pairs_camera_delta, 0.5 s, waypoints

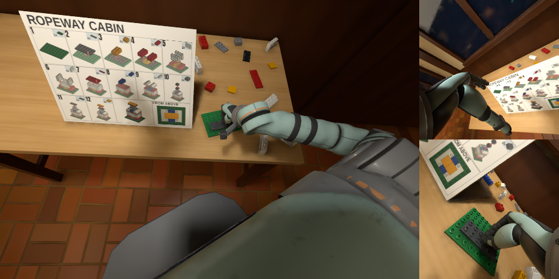R 53 -61 636, -11 41 91, -30 -88 36, 0, tips 10 41 103, 17 39 104, 3 41 104. L -197 -197 173, -11 41 90, 49 81 -31, 81, tips 13 10 103, 18 -89 104, 3 -90 105. Base. Head -30 55. Camera 1274, 10 -41 -90

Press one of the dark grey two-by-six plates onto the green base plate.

R: position x=-1 y=+3 z=+7 rotation rx=-0.2 ry=+0.0 rz=+0.0 thumb thumb_x=+7 thumb_y=+28 thumb_z=-18 index index_x=-2 index_y=-19 index_z=-11 middle middle_x=+1 middle_y=-10 middle_z=-5 | L: position x=+0 y=+0 z=+0 rotation rx=-0.1 ry=+0.1 rz=+0.0 | base forward=+0 left=+0 turn_left=+0.0 | head pan=+0.1 tilt=-0.1
